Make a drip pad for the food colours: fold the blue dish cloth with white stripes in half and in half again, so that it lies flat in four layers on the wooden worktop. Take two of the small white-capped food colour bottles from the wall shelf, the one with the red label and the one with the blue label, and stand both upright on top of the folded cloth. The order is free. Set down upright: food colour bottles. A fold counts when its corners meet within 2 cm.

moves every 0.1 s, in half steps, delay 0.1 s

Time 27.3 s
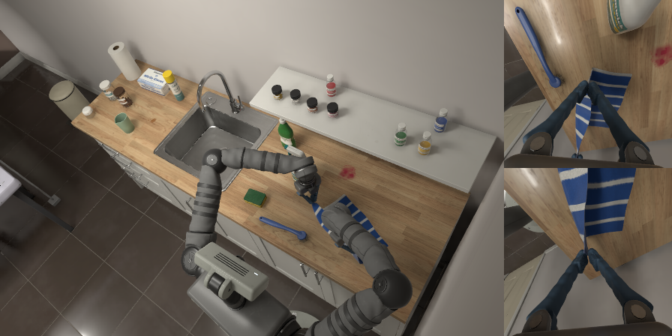C553 R513865397520598492582488556002e529768331 L478865455500600501587500549001e396786465

hold
hold
hold
hold
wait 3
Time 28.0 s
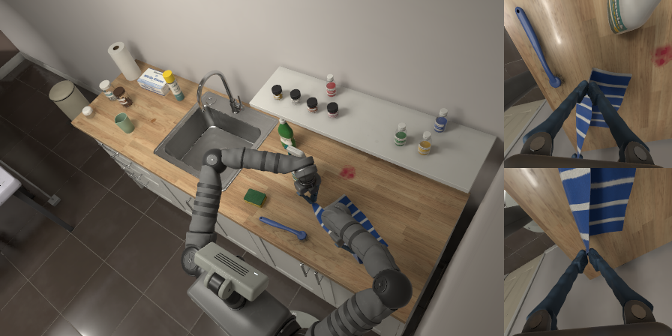C553 R513865397520598492582488556002e529768331 L478865455500600501587500549001e396786465

hold
hold
hold
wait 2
R514508505500510503500 L515508507500492500500
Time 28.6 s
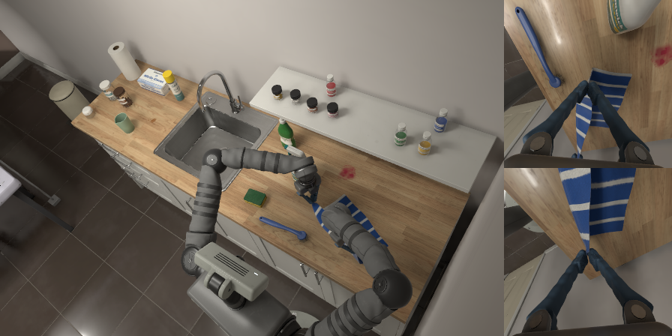C553 R514865397520598492582488556002e529768331 L478865455500600501587500549001e396786465

R527516510498520504500e519526509 L531518515500484500500
R543526518497532507500e534550513 L548528525500474500500
R551532523497538507500e541564512 L557532531502468499500
R556534523499540508500e539566514 L562534532503464500500
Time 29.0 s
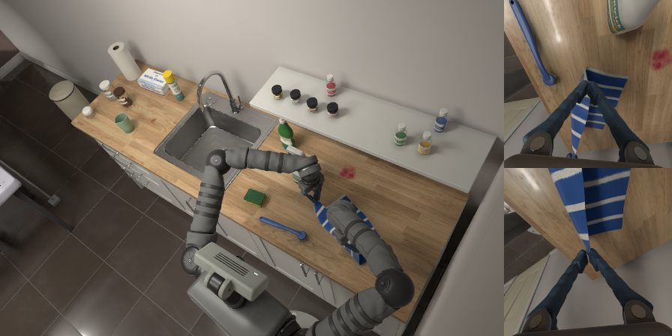C553 R520869400514598488591492541002e534776333 L485869459500600500579500561001e403790465

R556536523499542508500e535566511 L565536532503464500500
R558540522499542506500e528558515 L564540530503464500500
R555546522499542506500e524560517 L562544532503466498500
R550552521499538506500e523562515 L555550529503468498500
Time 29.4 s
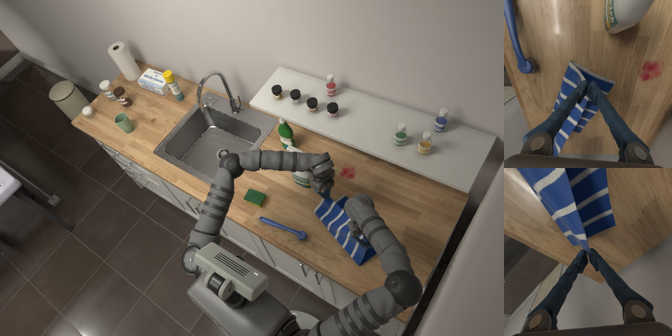C553 R530876404506598483599497516002e540787336 L497876464499600501564500577001e416796462

R543556518499534506500e519560516 L549556527503472498500
R539560516499530506500e516558516 L542560521502474499500
R533560515501526504500e517564513 L538562519502478499500
R531562515500526503500e514562512 L536562519502478499500
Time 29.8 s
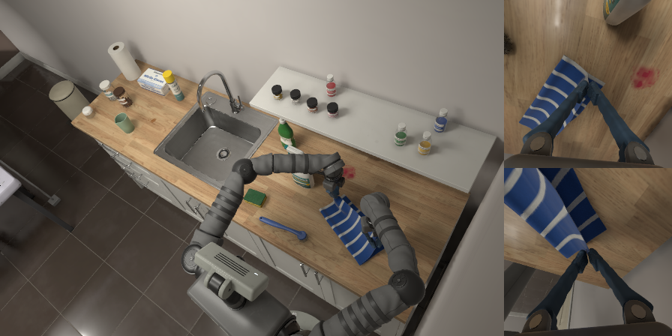C553 R537886407498598482600501496002e543798339 L505887469498600502550499587000e425805459

R531560512500526503500 L536560519504478499500
R529558513500524503500 L533558518504480499500
R527552513501522504500 L531552515502482499500
R519536509 L520536510502488499500
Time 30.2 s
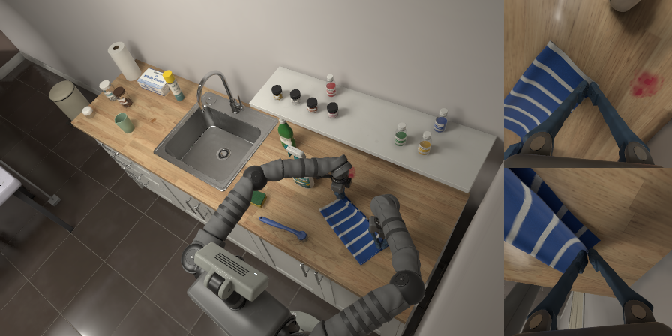C553 R542896409494598481598503482002e544807342 L510896471498600503539498592000e432814455

hold
hold
R500500500
hold
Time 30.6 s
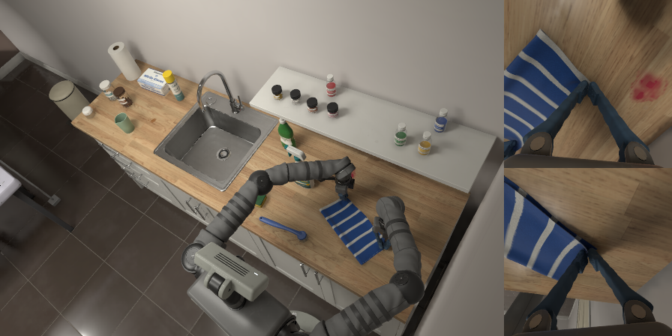C553 R544899410492598482597504478002e544809343 L512900472498600503536498593000e434816454

hold
R500500500500502500500
hold
hold
hold
